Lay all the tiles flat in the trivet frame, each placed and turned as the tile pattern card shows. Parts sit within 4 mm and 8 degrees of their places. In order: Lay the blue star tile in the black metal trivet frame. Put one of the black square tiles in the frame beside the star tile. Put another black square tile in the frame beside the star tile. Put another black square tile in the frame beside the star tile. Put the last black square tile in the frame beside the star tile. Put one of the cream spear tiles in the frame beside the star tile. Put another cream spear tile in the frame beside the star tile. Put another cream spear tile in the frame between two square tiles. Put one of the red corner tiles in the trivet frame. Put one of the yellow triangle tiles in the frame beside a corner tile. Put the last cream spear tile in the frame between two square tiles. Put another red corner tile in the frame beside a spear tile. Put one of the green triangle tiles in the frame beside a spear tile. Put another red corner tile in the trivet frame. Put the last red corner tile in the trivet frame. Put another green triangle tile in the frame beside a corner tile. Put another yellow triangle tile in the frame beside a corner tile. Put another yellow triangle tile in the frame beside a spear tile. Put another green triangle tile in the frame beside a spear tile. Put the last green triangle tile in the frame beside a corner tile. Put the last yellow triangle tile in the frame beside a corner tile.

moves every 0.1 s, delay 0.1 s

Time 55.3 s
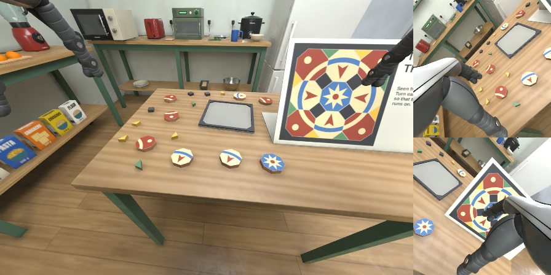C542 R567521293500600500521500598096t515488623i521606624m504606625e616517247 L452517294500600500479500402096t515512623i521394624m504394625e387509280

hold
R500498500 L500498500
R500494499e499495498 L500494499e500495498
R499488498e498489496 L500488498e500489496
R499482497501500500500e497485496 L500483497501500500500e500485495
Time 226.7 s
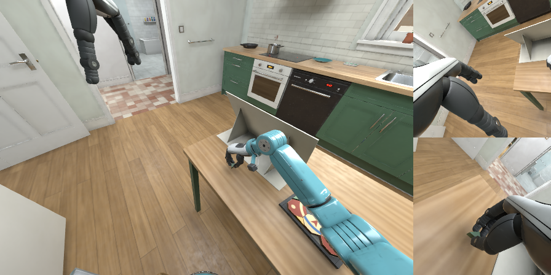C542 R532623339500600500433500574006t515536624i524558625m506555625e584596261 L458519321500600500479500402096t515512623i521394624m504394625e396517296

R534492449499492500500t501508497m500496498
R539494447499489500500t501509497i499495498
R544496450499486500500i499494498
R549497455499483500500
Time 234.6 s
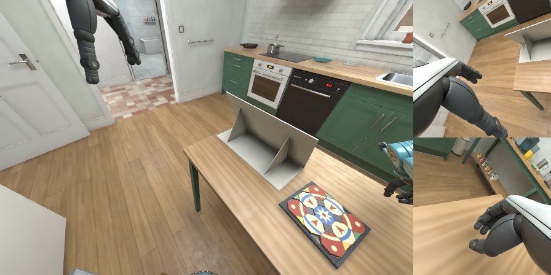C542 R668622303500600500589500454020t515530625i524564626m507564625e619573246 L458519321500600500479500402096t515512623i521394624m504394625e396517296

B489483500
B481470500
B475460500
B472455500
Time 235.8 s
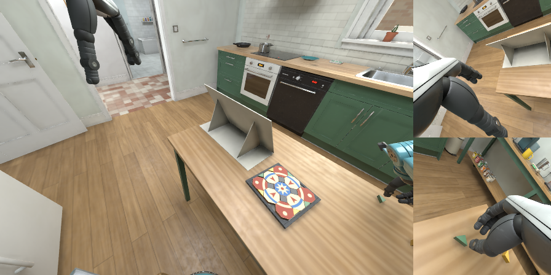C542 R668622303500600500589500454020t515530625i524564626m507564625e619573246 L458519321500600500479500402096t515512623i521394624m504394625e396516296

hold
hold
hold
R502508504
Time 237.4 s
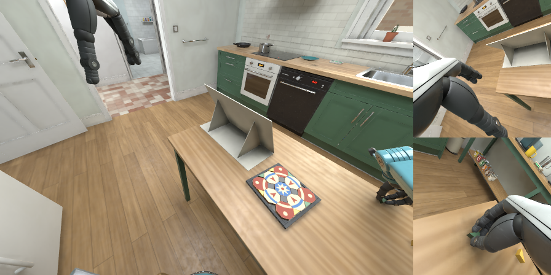C542 R669632305500600500589500454007t515534625i524556626m507556626e615576251 L458519321500600500479500402096t515512623i521394624m504394625e396517297

Rt501510497
R500497500
R500493500i499495499
R500486500t501507498m500497499
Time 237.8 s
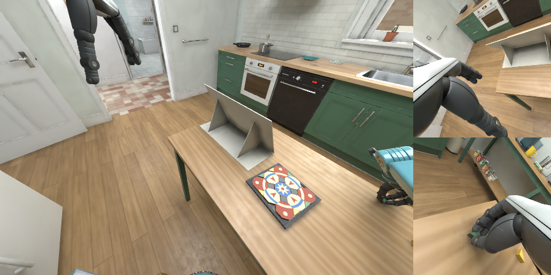C542 R669631305500600500589500454005t515537624i525557626m506557625e615575250 L458519321500600500479500402096t515512623i521394624m504394625e396517296

R498481500500499500500i498494498
R488481500500497500500
R476484499500494500500t501508498
R460488497500490500500m500496498
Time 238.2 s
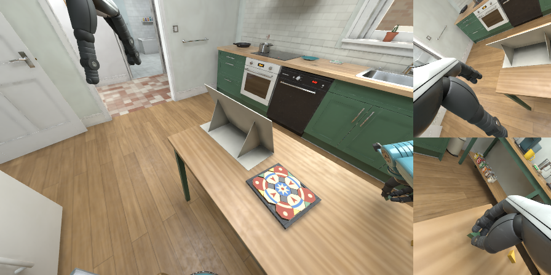C542 R667624305500600500590500456005t515537624i524556626m506557625e617574248 L458519321500600500479500402096t515512623i521394624m504394625e396517296

R447490496500487501500t502510497i499494498e508507475
R438492496499485501500i499493498e505506479
R435494496499484501500
R434496496499483501500
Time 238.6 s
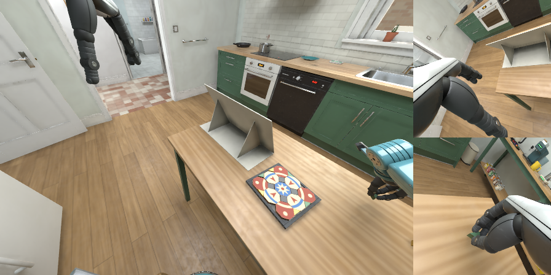C542 R643619304501600500597499476005t515537624i525556626m506557625e620578237 L458519321500600500479500402096t515512623i521394624m504394625e396517297

R433498496500483501500e502499498
R433499497500484501500e507484507
R435499497499484501500e506477515
R435501497499484501500e502478522
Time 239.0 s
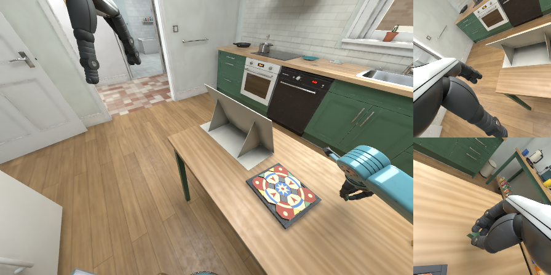C542 R615618303501600501600499500005t515537624i525556626m506557625e621574239 L458519321500600500479500402096t515512623i521394624m504394625e396516296

R434503496499484501500e497480528
R434504495499484501500e491484534
R435505495499483501500e484487537
R436508496499484501500e478492539
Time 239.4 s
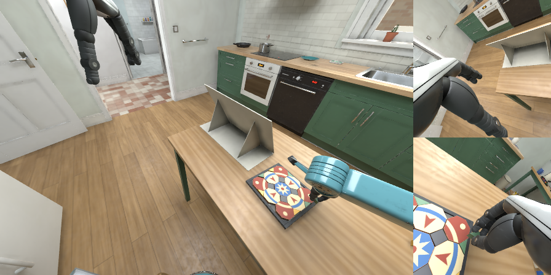C542 R591619302501600500598499521005t515537624i525556626m506557625e620569248 L458519321500600500479500402096t515512623i521394624m504394625e396517297

R440510496500485501500e473496538
R452510497500488501500e475500530
R466508498500492501500e480502520
R479507499499495501500e487501512
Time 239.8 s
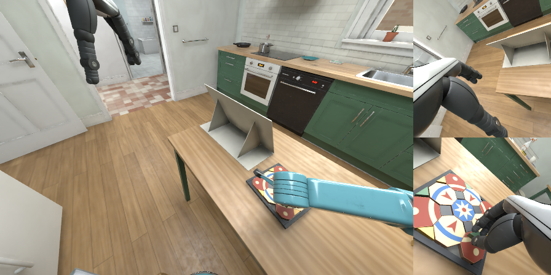C542 R565623300501600500591499542005t515537624i525556626m506557625e608567265 L458519321500600500479500402096t515512623i521394624m504394625e396516296

R489507499e493499507
R496504500500499500500
R499501500
hold
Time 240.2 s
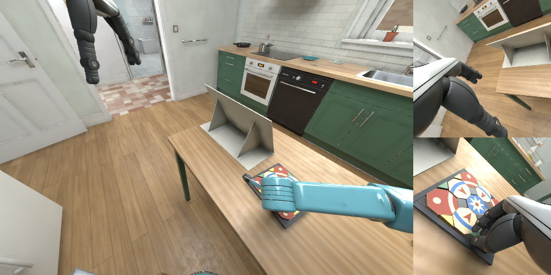C542 R560625300501600500589499545005t515537624i525556626m506557625e606567268 L458519321500600500479500402096t515512623i521394624m504394625e396517296

hold
R500501500t503508497m500497499
R500504500t502507498m500498499e500498501
R500506500t502506498i498494498e499497502
R500504501500501501500i498495498m500499499e500496502
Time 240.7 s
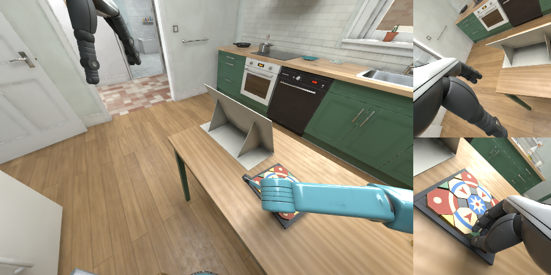C542 R560627300501600500589500545005t515536624i525556626m506557625e605567268 L458519321500600500479500402096t515512623i521394624m504394625e396517297

R502502501t502506499m500499500e501495502
R503501501500500500500t502506499e501495501
Rt502505499
Ri499496498
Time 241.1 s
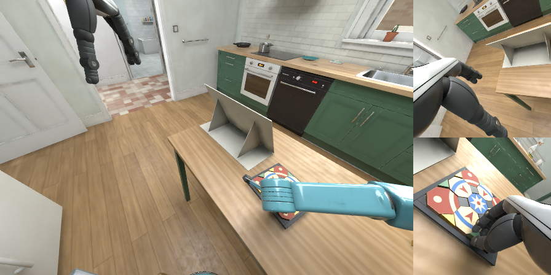C542 R561627300500600500589500545006t515536625i524556626m506557625e606565268 L458519321500600500479500402096t515512623i521394624m504394625e396516296

R500500500
hold
hold
hold
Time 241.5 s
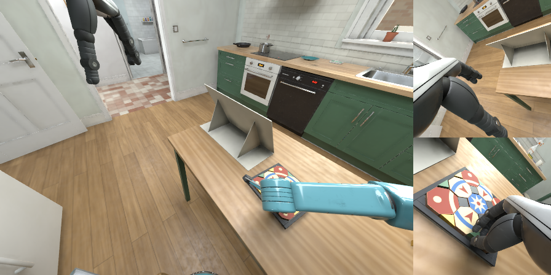C542 R561628301500600500589500545006t515536625i524556625m506557625e606565268 L458519321500600500479500402096t515512623i521394624m504394625e396517296

hold
R499500501i499496499
hold
R500500500
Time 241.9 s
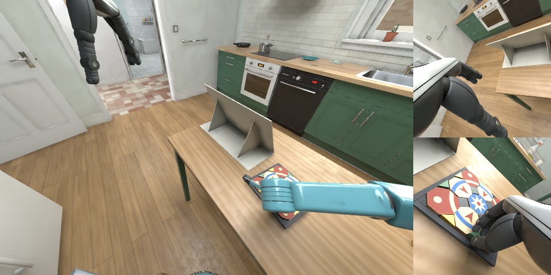C542 R561627301500600500589500545006t515536625i524557626m506557625e605565269 L458519321500600500479500402096t515512623i521394624m504394625e396517297

hold
Rt501504499i499496499m500500499
Rt500501500i500499500m500500499
R500499500t500499500i500501500m500501500
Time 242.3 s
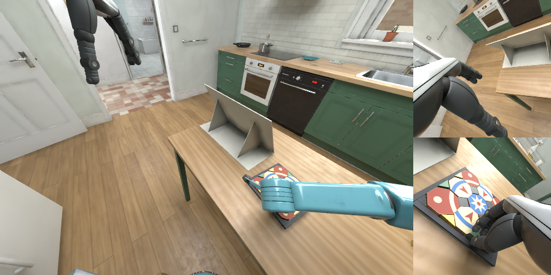C542 R561627301500600500589500545006t515536625i524557626m506557625e606565268 L458519321500600500479500402096t515512623i521394624m504394625e396517297

Rt500499500
Rt500498500i500502500m500502501
Rt500497500i500503500m500503501
Rt500495500i500507500m500506500
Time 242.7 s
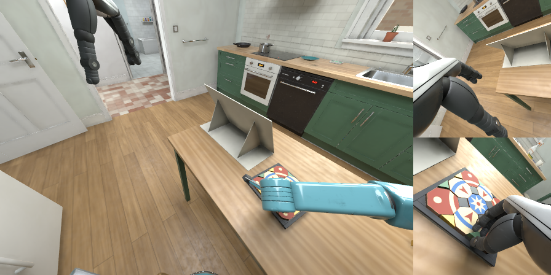C542 R561627301500600500589500545011t515533625i525559626m506559626e606565268 L458519321500600500479500402096t515512623i521394624m504394625e396517297

Rt500493500i499508500m500508500
hold
Rm500503500
hold
